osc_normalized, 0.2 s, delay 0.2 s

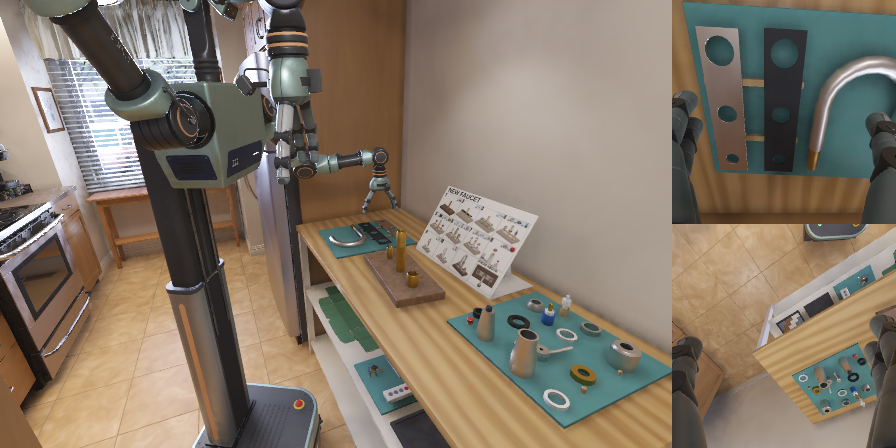R 379 -365 1403, 0 0 -100, 0 100 0, 126, tips 0 -75 146, 12 74 147, -12 74 147. L 481 516 1022, 0 0 -100, -90 -45 0, 126, tips 0 75 145, 12 -74 147, -12 -74 147. Base. Camera 524 -860 1498, -16 92 -37, 99 16 -5

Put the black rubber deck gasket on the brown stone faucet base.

[0.000, 0.000, 0.000, 0.000, 0.000, 0.000, -1.00, 0.000, 0.000, 0.000, 0.000, 0.000, 0.000, 0.000, 0.000, 0.000, 0.007, -0.013, -0.094, -0.007, 0.002, 0.000, -0.93, 0.000, -0.022, 0.009, 0.000, 0.016, 0.006, 0.000, 0.016, 0.006, 0.000, 0.000, 0.000]
